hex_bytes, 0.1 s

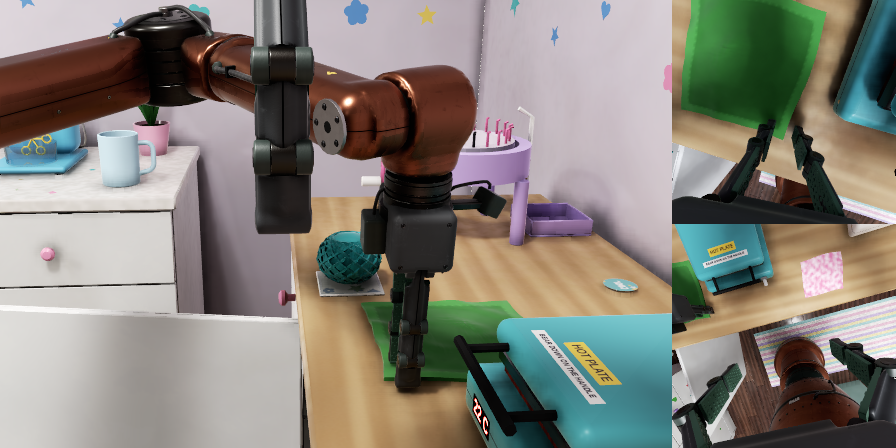R -31 104 388, 0 100 0, 9 0 -100, 138. L 77 356 661, -1 99 12, 9 12 -99, 32. Camera 1145, 0 30 95, 100 -1 0

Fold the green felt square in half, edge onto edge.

8008008008008008000017FE7FF80A800800800C68
